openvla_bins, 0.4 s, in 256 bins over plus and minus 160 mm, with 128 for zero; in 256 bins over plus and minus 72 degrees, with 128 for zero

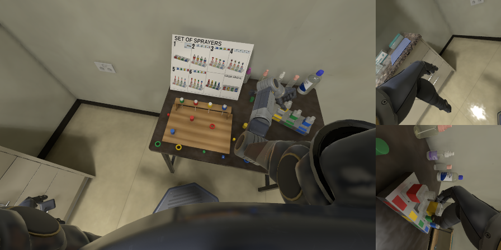R 512 -103 791, 57 69 44, 57 -72 39, 28, tips 15 25 124, 24 68 125, 7 68 125, -10 43 56, -22 42 51. L -452 285 504, 0 47 88, 79 54 -29, 96, tips 15 12 123, 21 -106 124, 4 -106 125, -13 -107 122, -28 -104 102. Base. Camera 743, 0 -47 -88

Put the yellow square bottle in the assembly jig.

127 131 134 128 128 127 35 128 128 128 128 128 128 128 128 128 128 128 128 128 128 128 128 128 128 128 128 128 255 128 128 128 128 128 128 128 128 128 128 128 128 128 128 128 128 128 128
